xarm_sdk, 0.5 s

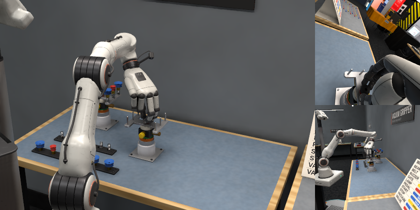R 545 261 168, 0 0 -100, -16 -99 0, 20, tips 21 44 176, 34 86 178, 8 85 177, -14 61 80, -31 59 72. Camera -455 -955 917, 60 69 -41, 76 -65 1
arm.set_servo_cartesian([544.7, 261.5, 167.7, 179.9, -0.2, -9.4])
arm.set_gripper_position(126)
arm.move_thumb(20.6, 44.3, 175.9)
arm.move_index(33.5, 86.4, 177.6)
arm.move_middle(8.0, 85.3, 177.2)
arm.move_ring(-14.1, 61.2, 79.6)
arm.move_little(-30.7, 59.1, 71.9)

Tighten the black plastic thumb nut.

arm.set_servo_cartesian([546.6, 260.7, 166.6, 180.1, -0.2, -10.1])
arm.set_gripper_position(142)
arm.move_thumb(20.5, 43.3, 176.0)
arm.move_index(33.6, 87.6, 177.7)
arm.move_middle(8.0, 86.4, 177.2)
arm.move_ring(-14.7, 60.8, 79.5)
arm.move_little(-30.2, 59.1, 71.8)
